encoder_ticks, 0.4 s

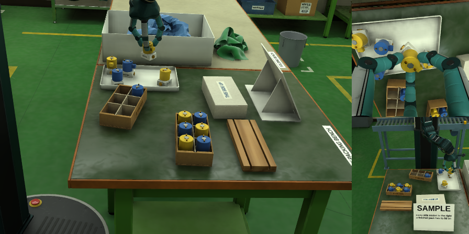R joints -38 12 87 38 -110 67, 328 277 125, 9 10 -99, 92 -38 5, 28, tips 0 -23 152, 20 11 152, -19 11 152. Torso joints 842. Base. Camera 570 -986 586, -9 87 -49, 99 14 7
1618,2184,3042,2478,800,2813,28,0,-23,152,20,11,152,-19,11,152,842,0,0,2048

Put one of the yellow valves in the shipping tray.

1615,2123,3125,2412,771,2612,13,0,-10,147,2,4,143,-4,3,144,842,0,0,2048
